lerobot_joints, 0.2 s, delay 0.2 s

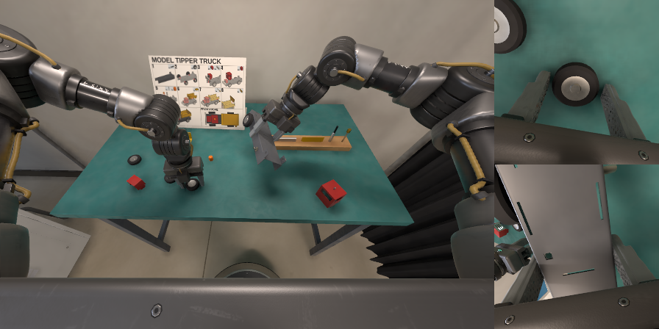R joints 95 27 -87 93 -63 21 -24, 545 -50 145, -8 57 -82, 11 -81 -57, 70. L joints 108 25 -125 121 -59 1 9, 441 201 16, -1 0 -100, 14 -99 0, 60. Torso joints 703. Base. Head 0 52. Camera 126 0 532, 62 0 -79, 0 -100 0
{"right_j1.pos": 94.9, "right_j2.pos": 26.7, "right_j3.pos": -87.0, "right_j4.pos": 93.2, "right_j5.pos": -63.4, "right_j6.pos": 21.4, "right_j7.pos": -24.3, "right_grip.pos": 63, "left_j1.pos": 108.1, "left_j2.pos": 25.4, "left_j3.pos": -124.7, "left_j4.pos": 121.2, "left_j5.pos": -59.2, "left_j6.pos": 1.3, "left_j7.pos": 9.2, "left_grip.pos": 54, "t1.pos": 703.2, "forward.pos": 0.0, "left.pos": 0.0, "turn_left.pos": 0.0, "pan.pos": 0.1, "tilt.pos": 51.9}

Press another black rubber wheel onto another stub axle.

{"right_j1.pos": 94.9, "right_j2.pos": 26.8, "right_j3.pos": -87.0, "right_j4.pos": 93.2, "right_j5.pos": -63.4, "right_j6.pos": 21.4, "right_j7.pos": -24.2, "right_grip.pos": 54, "left_j1.pos": 108.0, "left_j2.pos": 25.4, "left_j3.pos": -124.7, "left_j4.pos": 121.3, "left_j5.pos": -59.2, "left_j6.pos": 1.2, "left_j7.pos": 9.3, "left_grip.pos": 35, "t1.pos": 703.2, "forward.pos": 0.0, "left.pos": 0.0, "turn_left.pos": 0.0, "pan.pos": 0.2, "tilt.pos": 51.9}
